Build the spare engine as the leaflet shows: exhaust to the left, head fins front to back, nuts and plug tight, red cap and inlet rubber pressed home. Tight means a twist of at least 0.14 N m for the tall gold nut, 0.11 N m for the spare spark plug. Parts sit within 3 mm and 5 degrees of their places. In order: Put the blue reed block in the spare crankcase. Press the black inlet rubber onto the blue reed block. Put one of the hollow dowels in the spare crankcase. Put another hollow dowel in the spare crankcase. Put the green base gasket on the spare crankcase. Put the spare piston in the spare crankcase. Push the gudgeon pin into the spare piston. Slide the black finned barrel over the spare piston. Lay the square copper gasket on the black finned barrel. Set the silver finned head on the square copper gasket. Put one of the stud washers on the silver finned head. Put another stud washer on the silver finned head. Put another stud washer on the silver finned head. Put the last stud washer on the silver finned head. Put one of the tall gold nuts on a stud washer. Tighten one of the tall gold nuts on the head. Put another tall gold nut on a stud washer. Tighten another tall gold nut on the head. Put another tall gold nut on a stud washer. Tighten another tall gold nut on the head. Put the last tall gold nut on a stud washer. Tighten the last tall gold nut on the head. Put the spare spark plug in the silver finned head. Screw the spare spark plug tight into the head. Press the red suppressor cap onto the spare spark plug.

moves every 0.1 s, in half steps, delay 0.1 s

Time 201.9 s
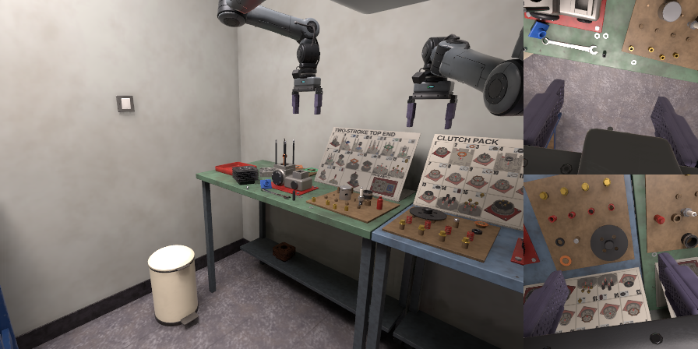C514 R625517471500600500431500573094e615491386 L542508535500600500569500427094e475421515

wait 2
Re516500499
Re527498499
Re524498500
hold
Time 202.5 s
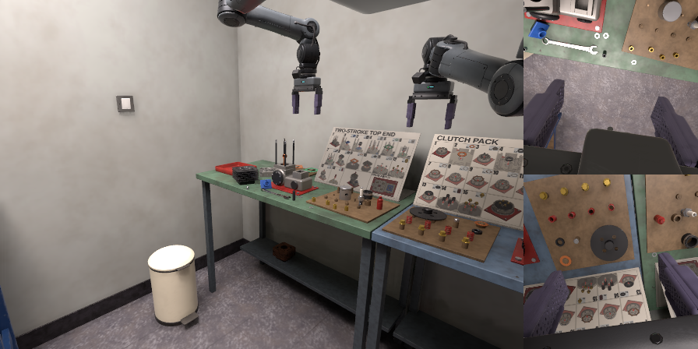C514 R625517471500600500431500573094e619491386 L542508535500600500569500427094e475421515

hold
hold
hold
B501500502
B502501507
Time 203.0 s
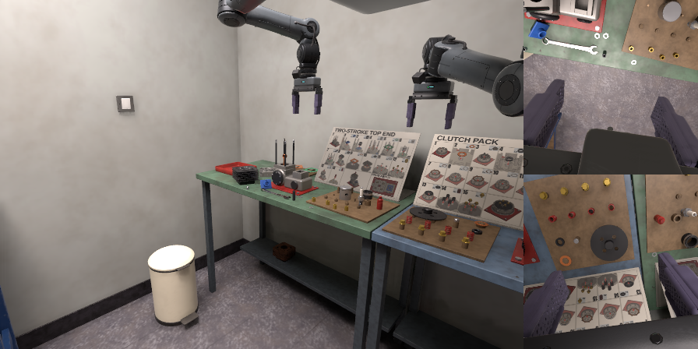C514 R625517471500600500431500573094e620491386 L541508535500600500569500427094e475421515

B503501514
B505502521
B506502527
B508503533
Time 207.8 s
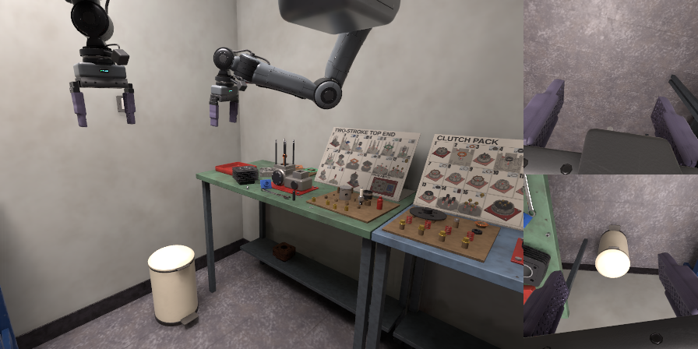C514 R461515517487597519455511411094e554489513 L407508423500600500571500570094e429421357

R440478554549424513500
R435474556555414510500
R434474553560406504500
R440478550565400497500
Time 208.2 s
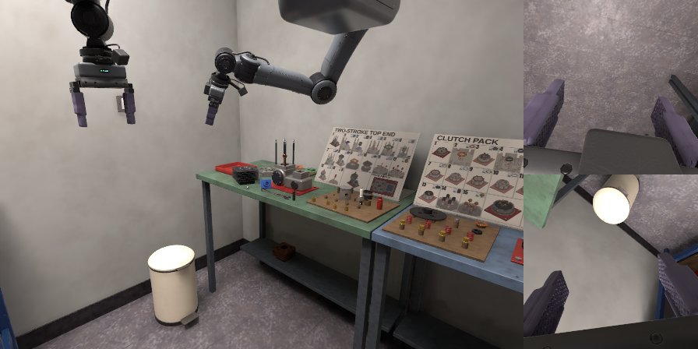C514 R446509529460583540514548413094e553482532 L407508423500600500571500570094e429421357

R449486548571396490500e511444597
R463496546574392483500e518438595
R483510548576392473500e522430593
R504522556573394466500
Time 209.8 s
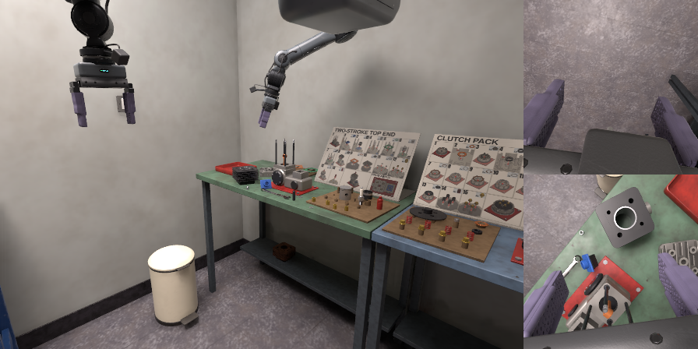C514 R504523588472596502487495599094e588420581 L407508423500600500571500570094e429421357

R568490516494484487500e526474501
R547492510495488491500
R528496505497492495500
hold
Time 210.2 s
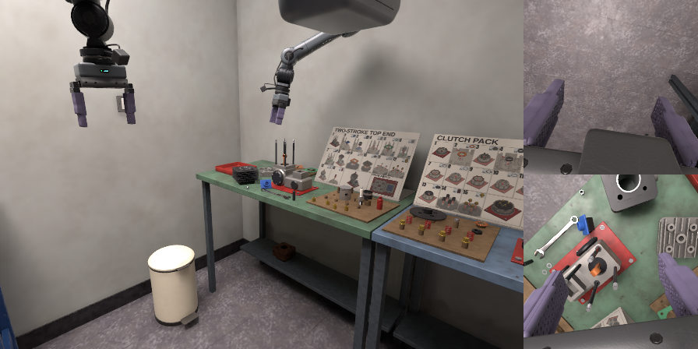C514 R515522591479598496477499597094e593416581 L407508423500600500571500570094e429421357

R502500500
hold
hold
R492510486512528502460
R486520473525556506460
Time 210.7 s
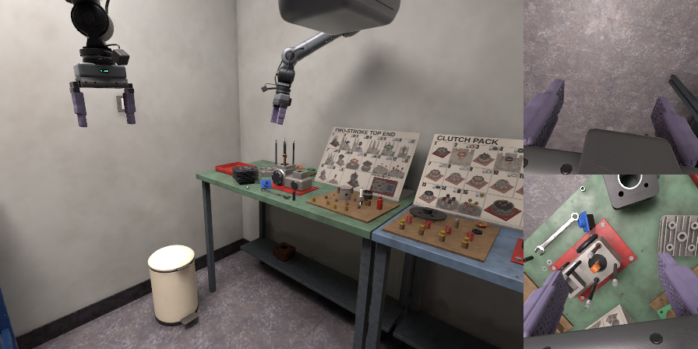C514 R515522590479598501486496599094e593417581 L407508424500600500571500570094e429421357

R486524463529564511460
R485520467528564515500
R485518467529562519460
R485518467528560523463
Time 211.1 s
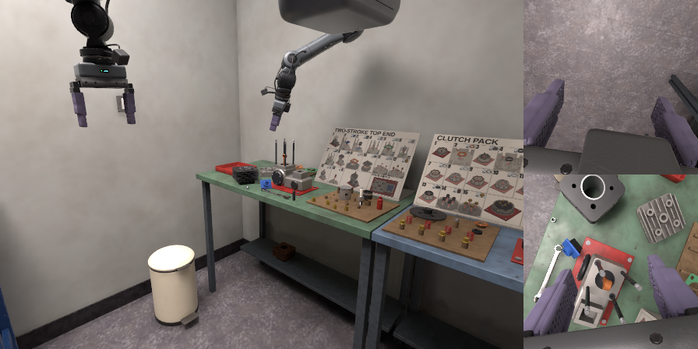C514 R512527583477591533535476590060e590424580 L407508423500600500571500570094e429421357

R485518467527558529500
R487518467529556533500
R488518465530554536500e446586474
R486516465530550540500
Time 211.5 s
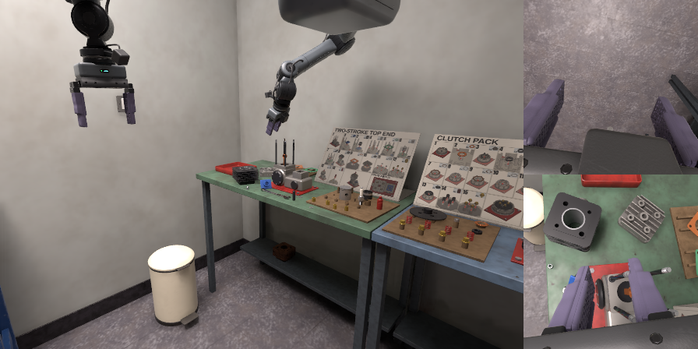C514 R509531575477575562575474560037e580439576 L407508423500600500571500570094e429421357

R484518465529548544500
R490530466529544544500
R493562470524534537500
R495592481518520527500
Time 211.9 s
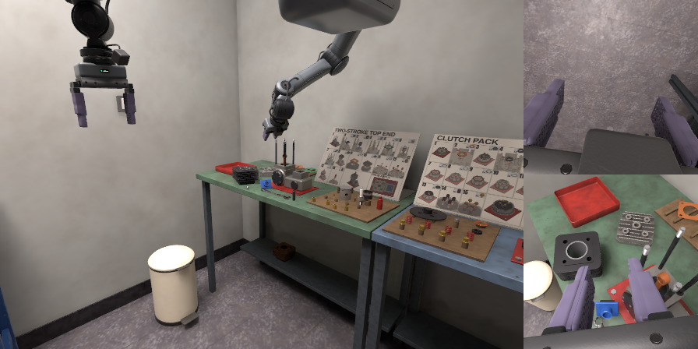C514 R506539568480554582596492529037e570458566 L407508423500600500571500570094e429421357

R498608489511510516500
R499612496505506507500
R500610498
R500602498500500502500
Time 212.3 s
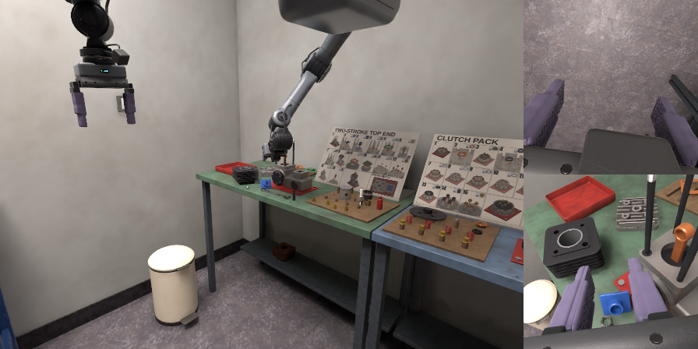C514 R506564566480547586597499523037e551466553 L407508423500600500571500570094e429421357

R500562498
R500524498
hold
hold
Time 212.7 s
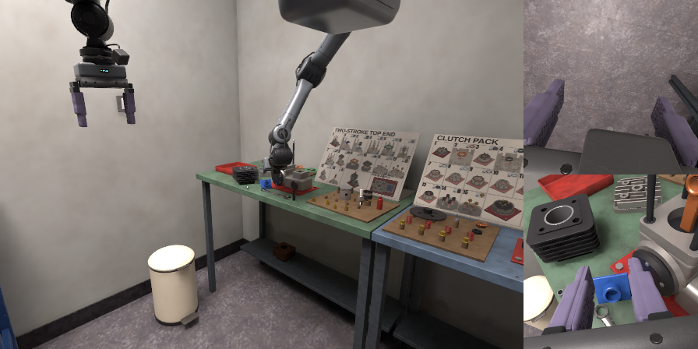C514 R506573566480547586597500523037e548469547 L407508423500600500571500570094e429421357

hold
hold
R492526513500502500500
R484554524
R485566516
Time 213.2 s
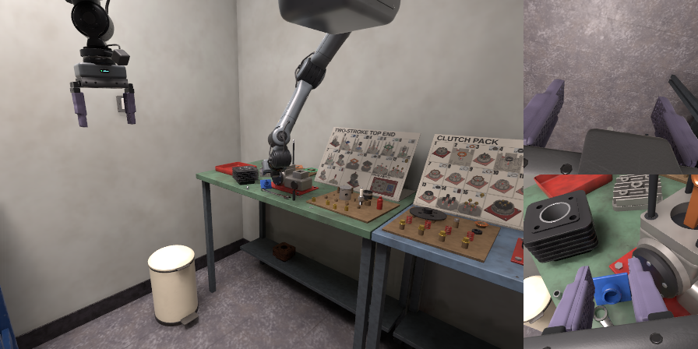C514 R504578569481547586598500522037e545472542 L407508423500600500571500570094e429421357

R493566507
R498550500
R499530496
R498514500
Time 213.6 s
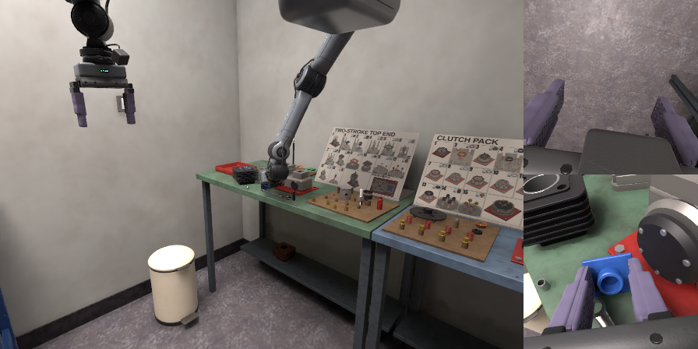C514 R503589570481547586598500522037e544480528 L407508423500600500571500570094e429421357

hold
R500500500
R500500500500500500463
hold
hold
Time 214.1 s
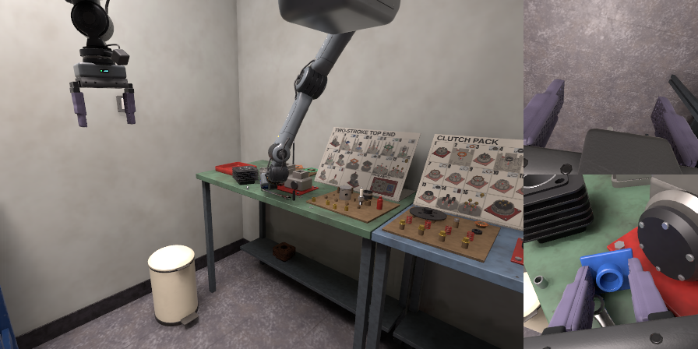C514 R503590570481547586597499522037e544480527 L407508423500600500571500570094e429421357

hold
hold
hold
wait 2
R500470500
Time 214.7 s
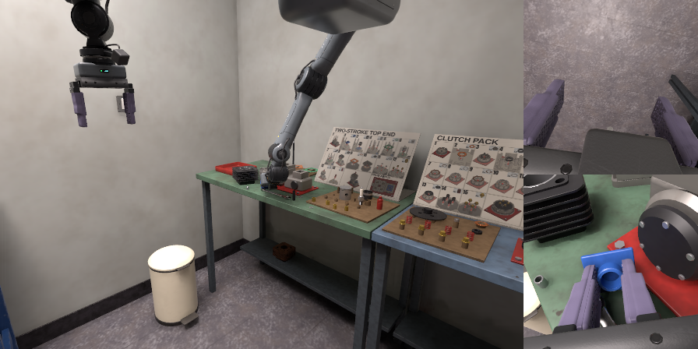C514 R503590570481547586597499522025e544480527 L407508423500600500571500570094e429421357

R502436500
R501408504498502502500
R507398493495506505500
R519410471482516521500
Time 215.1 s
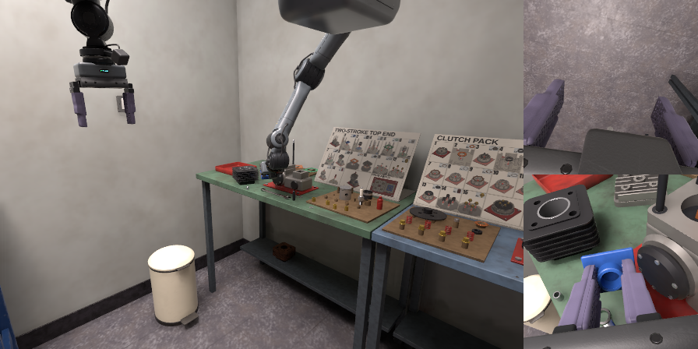C514 R504572569481549585598502521025e548468549 L407508423500600500571500570094e429421357

R533434453467528537500
R542462446460536544500
R543486449458542543500
R545498453456546541500
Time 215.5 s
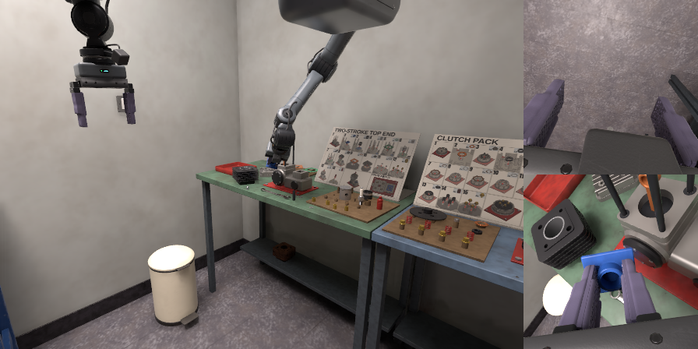C514 R512563557484567573594533489025e566463561 L407508423500600500571500570094e429421357

R545500461457550539500
R545500473457554537500
R546498482458556533500e607504494
R544498491458556529500e607508480
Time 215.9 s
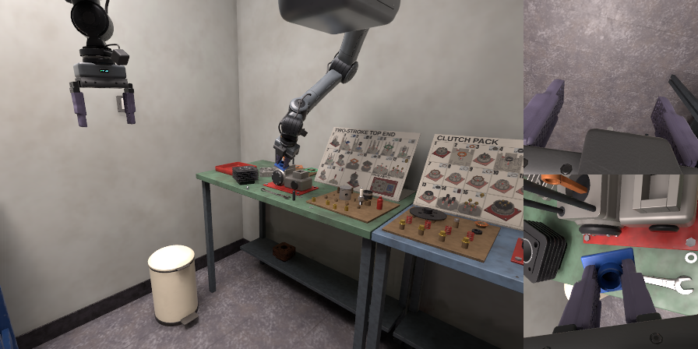C514 R522562551489585552567545441025e589464562 L407508423500600500571500570094e429421357

R542498501459558523500e601512469
R544496514460562519500e583512466
R543494524463564516500e559504474
R543496534464566510500e539498485
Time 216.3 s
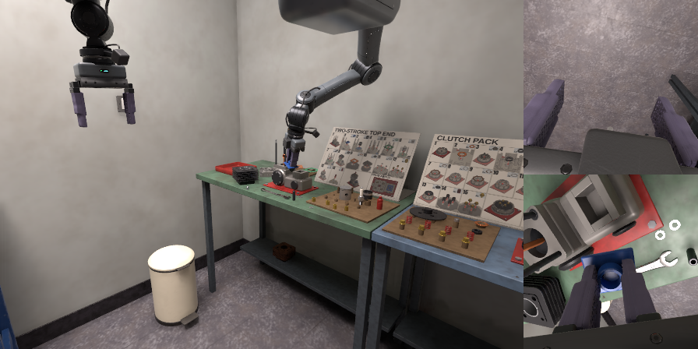C514 R532562553494596528524529407025e608466555 L407508423500600500571500570094e429421357

R543496542462568506500e523492496
R544496550463570502500e511488506
R539498554468564498500
R522504534480538499500
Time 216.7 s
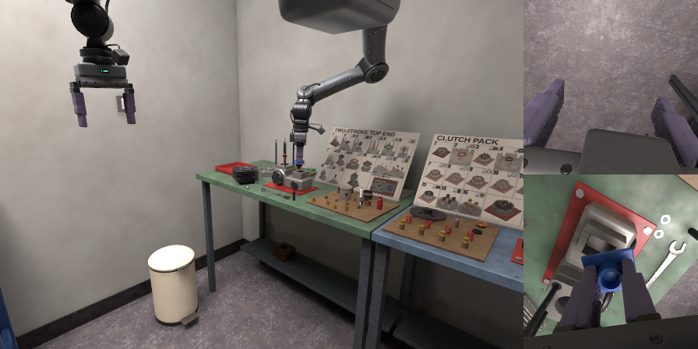C514 R542561563500600503474503404025e611464556 L407508423500600500571500570094e429421357

R506512511
R498510500500502500500
hold
R500500502
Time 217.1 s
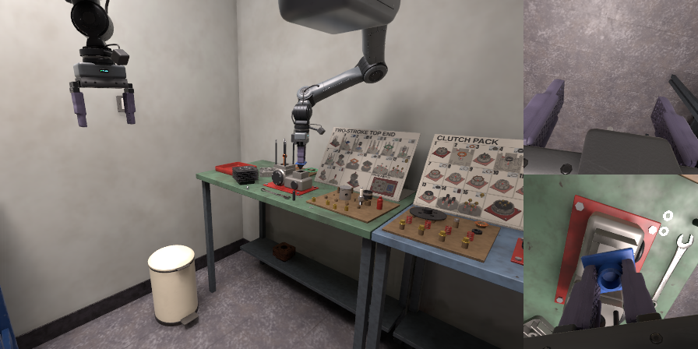C514 R542563565500600500468500405025e610464556 L407508423500600500571500570094e429421357

hold
hold
R498508500500500498500
R498516498499500496500
R498516498
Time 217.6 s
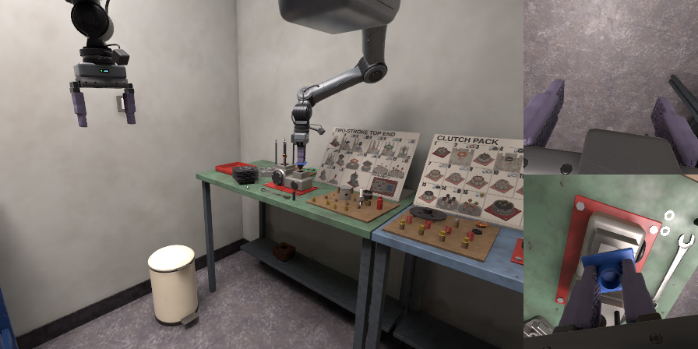C514 R542564565501600500468500405025e609466555 L407508423500600500571500570094e429421357

R502512500500504498500
R502510500502526500500
R500510500502552500500
R500510500500562500500
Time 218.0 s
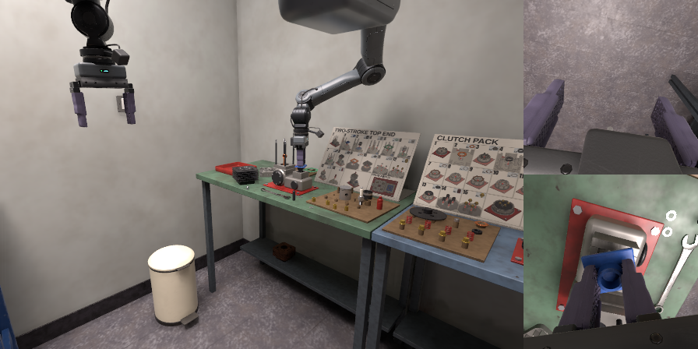C514 R542567564502600500455500411025e608468553 L407508423500600500571500570094e429421357

R502510500500558500500
R502508500500536500500
R500502500500512500500
hold
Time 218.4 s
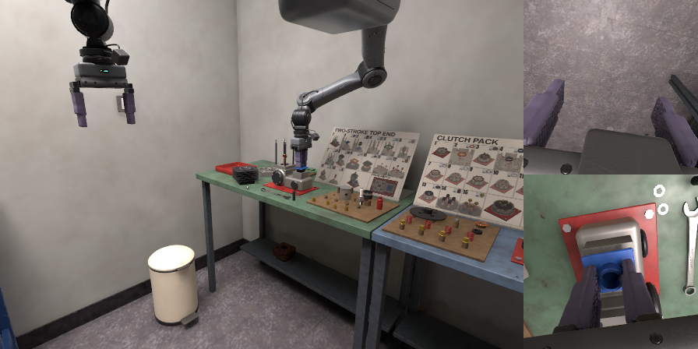C514 R542569564502600499427500431025e609470551 L407508423500600500571500570094e429421357

hold
R500510500
R500520500
R502518500
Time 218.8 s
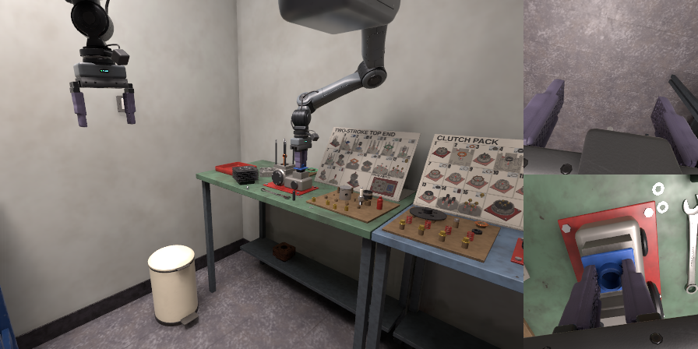C514 R542570565502600499427500432025e608470551 L407508423500600500571500570094e429421357

R502510500
R500504500
R500502500
hold
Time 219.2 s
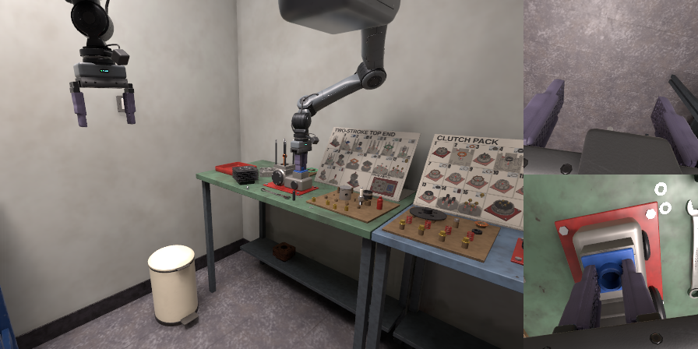C514 R542572565501600499427500431025e608471551 L407508423500600500571500570094e429421357

hold
R500502500500500500514
R500502500500500500509
hold
R500502500500500498500
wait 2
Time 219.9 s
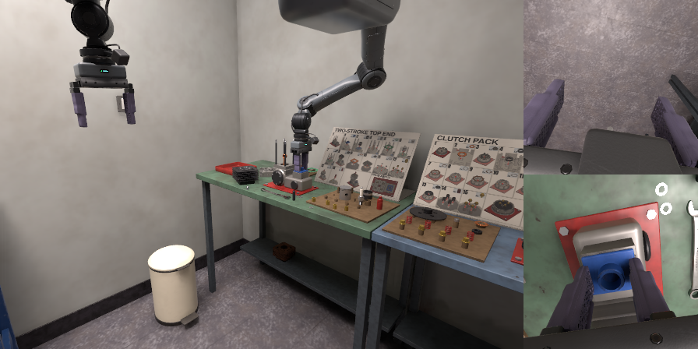C514 R542572565502600499427500431034e607471550 L407508423500600500571500570094e429421357

hold
hold
R500488500
R500470500
R520466503500500500514
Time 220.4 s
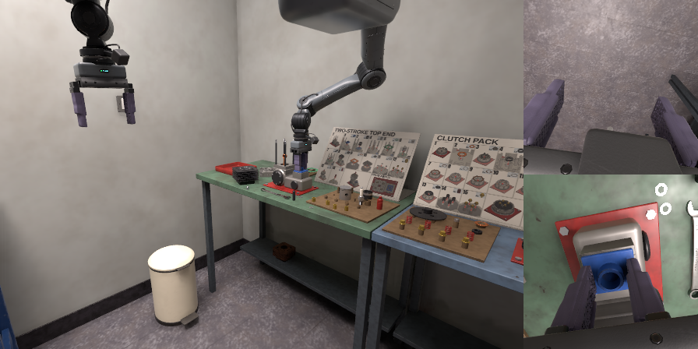C514 R542570564502600499427500431034e608470551 L407508423500600500571500570094e429421357

R551474509
R577486511
R587496513
R587504513502498502500
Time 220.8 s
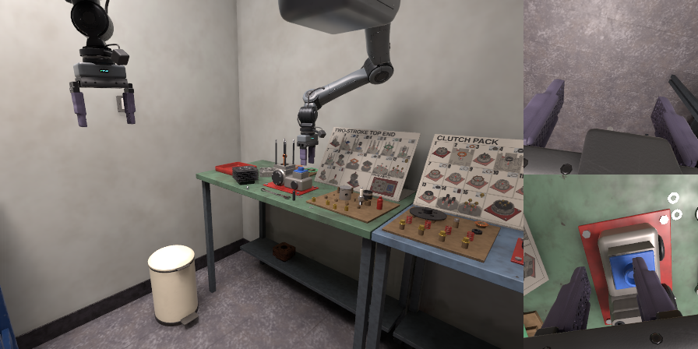C514 R555565567502600499427501431048e621462552 L407508423500600500571500570094e429421357

R587510513
R567510510
R530506505
R504502501
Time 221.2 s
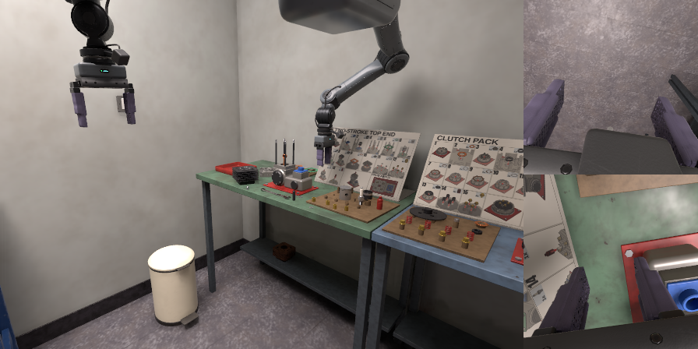C514 R571567569501600500428500431048e629455552 L407508423500600500571500570094e429421357

hold
hold
hold
B499501500
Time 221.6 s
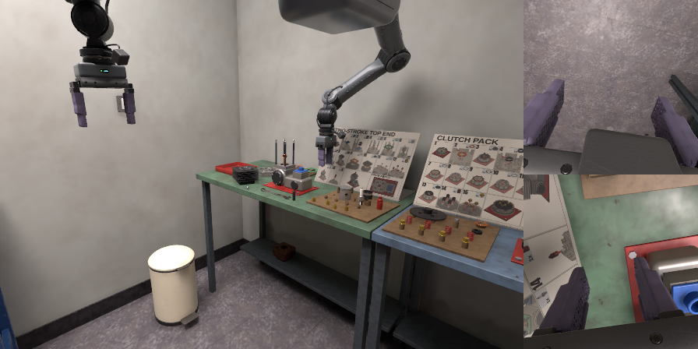C514 R571567569501600500428500431048e629455552 L407508423500600500571500570094e429421357

B494505499
B484514498
B473523497
B464531497
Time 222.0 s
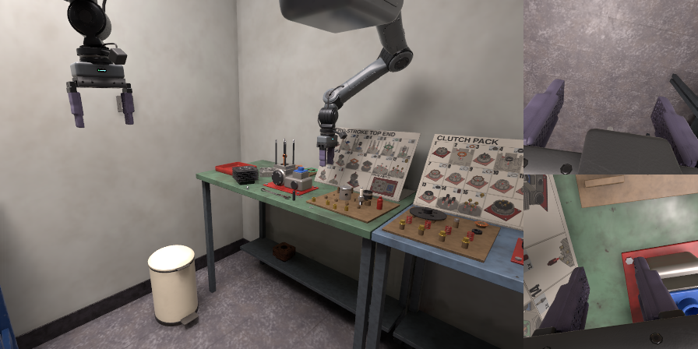C514 R572567561501600500428500431048e630455543 L407508416500600500572500570094e429421349

B459535496
B457537496
B459535496
B464531496
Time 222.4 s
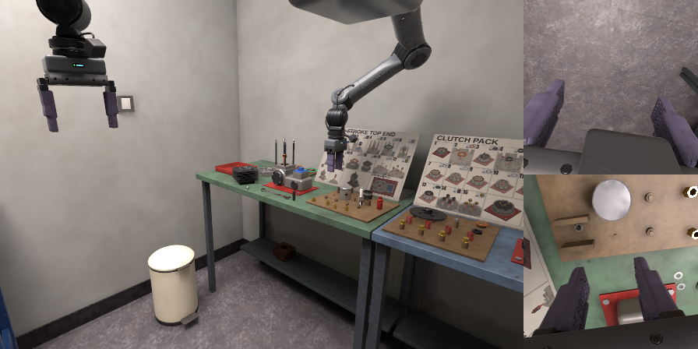C514 R575567535501600499427500432048e633455517 L409508392500600500572500569094e429421326

B472524497
B482516499
hold
hold
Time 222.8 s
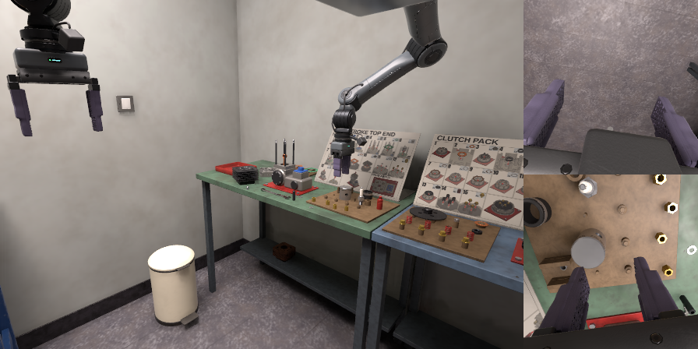C514 R576568523501600499426500432048e634455505 L409508381500600500573500569094e429421315

hold
hold
hold
hold
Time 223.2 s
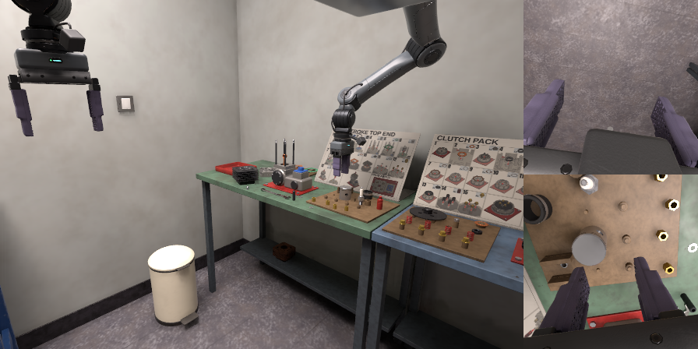C514 R576567524501600500426500432048e634455506 L409508382500600500573500569094e429421316

hold
R536512502
R572524507
R588526509
R584526509502498502500
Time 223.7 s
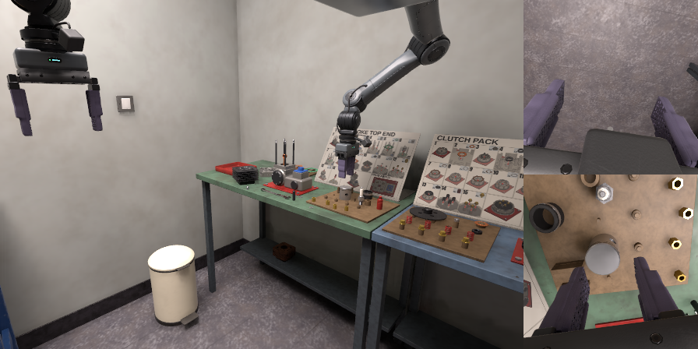C514 R587571525501600499426500432048e639450505 L409508382500600500573500569094e429421315

R580526508
R574522507
R546514504
R518506501
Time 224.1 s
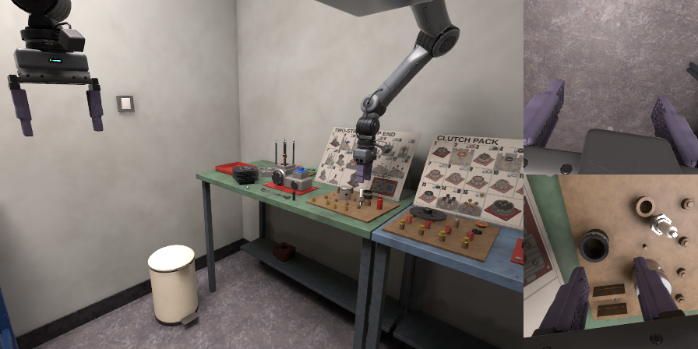C514 R603576527500600500427500432048e643446503 L409508382500600500573500569094e429421315

hold
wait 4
R500500502
hold
hold
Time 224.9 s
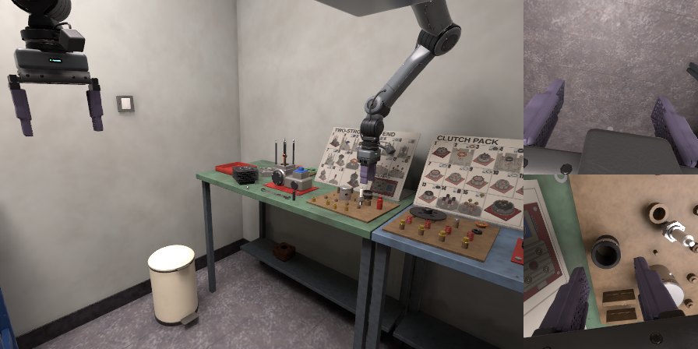C514 R604576527500600500427500432048e643446503 L409508382500600500573500569094e429421315

hold
R502522498
R504546499
R505554497
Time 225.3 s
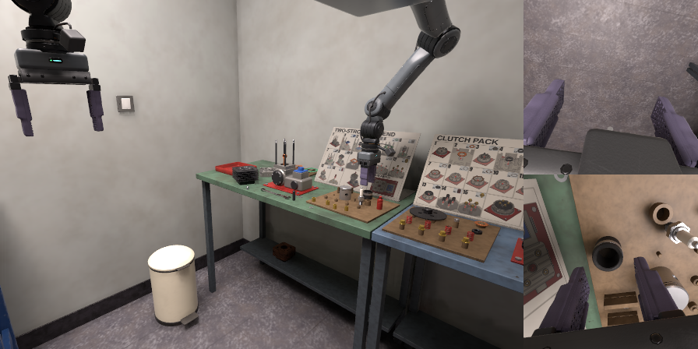C514 R605581527500600500427500432048e641451502 L409508382500600500573500569094e429421315

R506550499
R506540499
R502528498
hold
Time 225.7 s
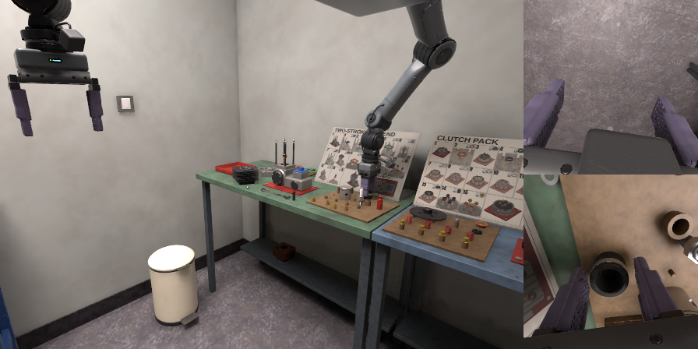C514 R606590527500600500427500432048e637458499 L409508382500600500573500569094e429421315

R500502502
R500500502500500500460
R500500500500500500460
R500500500500500500460
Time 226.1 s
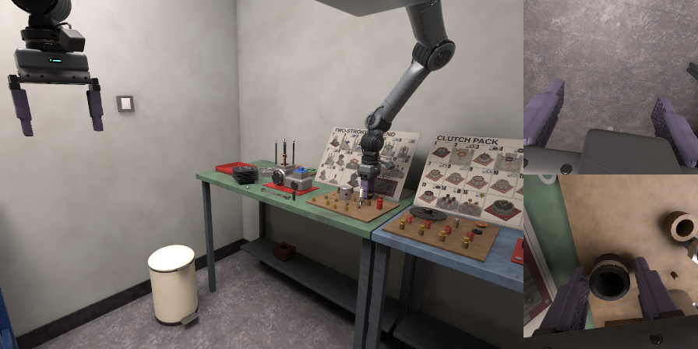C514 R605591527500600500427500432048e637458499 L409508382500600500573500569094e429421315

hold
R500500500500500500460
R498500498500500500490
R500500498500500500490
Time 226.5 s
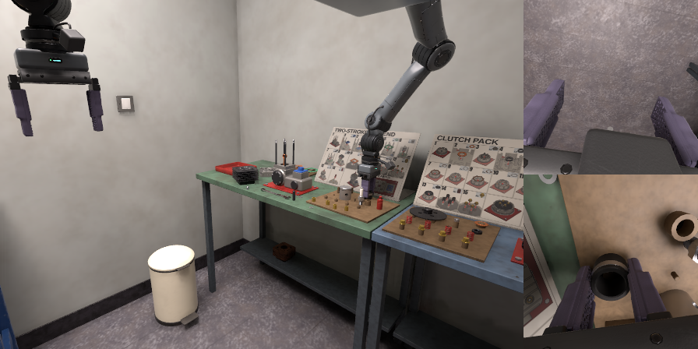C514 R606591527500600500427500432036e637458499 L409508382500600500573500569094e429421315

R500500500500500500490
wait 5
R500480500
R495458503
R474436520
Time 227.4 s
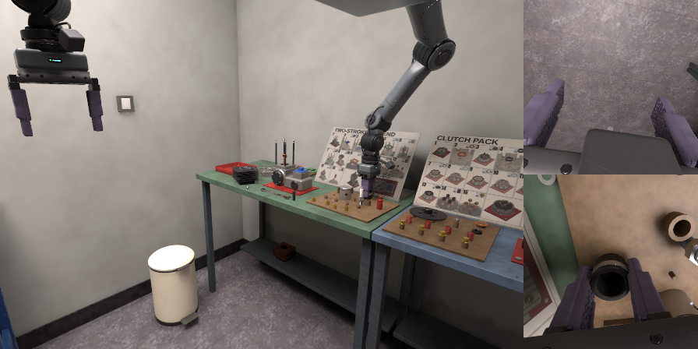C514 R605588527500600500427500432036e639455500 L409508382500600500573500569094e429421315

R445424535
R418434549
R407452555
R401464558
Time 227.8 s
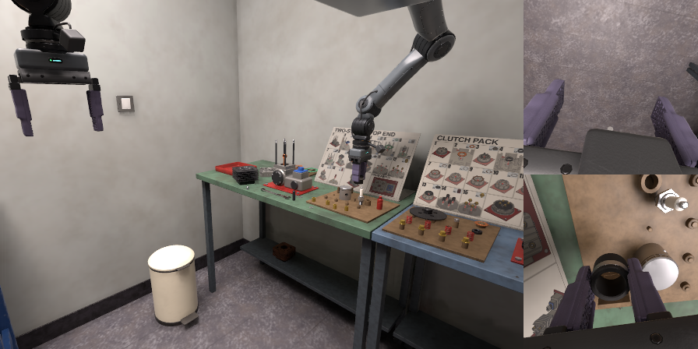C514 R592573535500600500427500432036e636452506 L409508382500600500573500569094e429421315

R400472560
R400474560
R400472560
R400474560
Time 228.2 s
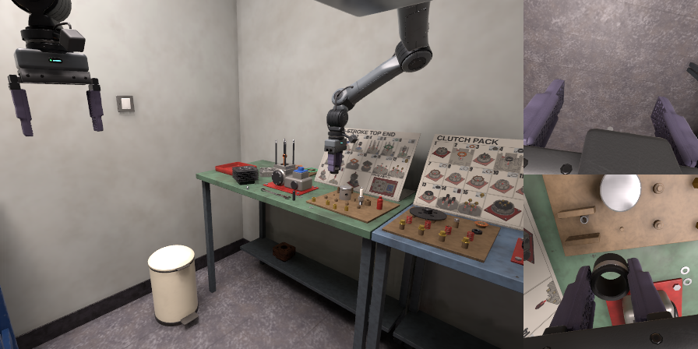C514 R569566548500600500427500432036e619461511 L409508382500600500573500569094e429421315

R398476559
R398482559500498500500
R405488556
R441500534
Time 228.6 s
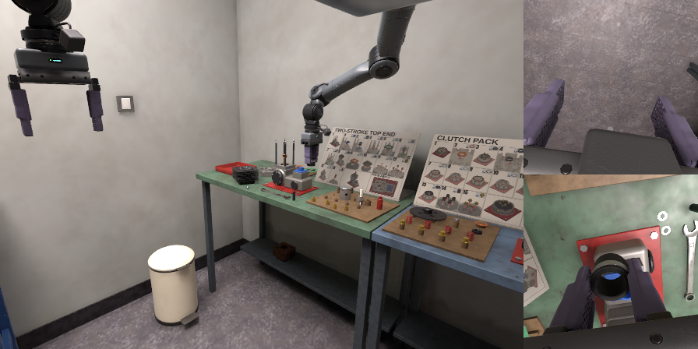C514 R547562562500600499428499431036e595463518 L409508382500600500573500569094e429421315

R482510511
R504512499
hold
R500500502
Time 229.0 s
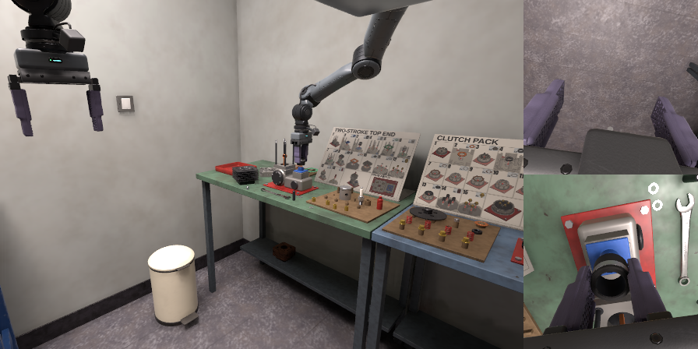C514 R542563564500600500428500431036e591463518 L409508382500600500573500569094e429421315

hold
hold
R500508500
R502516502502502498500
